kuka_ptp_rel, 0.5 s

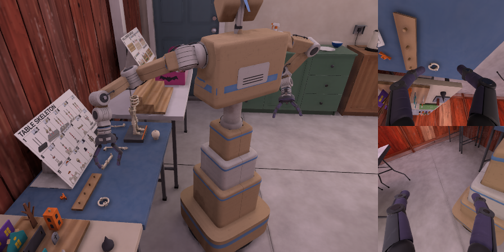R joints -29 82 -39 118 -61 15 72, -113 -324 163, -65 56 -51, 74 62 -26, 126, tips 0 -74 146, 0 74 147. L joints 63 36 112 75 64 -2 -128, 36 693 121, -37 13 -92, -31 -95 0, 67, tips 0 42 146, 0 -41 146. Torso joints 546. Base. Camera -928 819 881, 74 -43 -53, -51 -86 -1

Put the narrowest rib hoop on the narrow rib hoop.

R: PTP_REL {A1 0.16, A2 -0.16, A3 0.04, A4 -0.14, A5 -0.26, A6 0.02, A7 -0.01}
L: PTP_REL {A1 -26.47, A2 -3.06, A3 6.36, A4 -2.47, A5 -15.36, A6 -30.69, A7 -19.10}
L: GRIP(66.4)
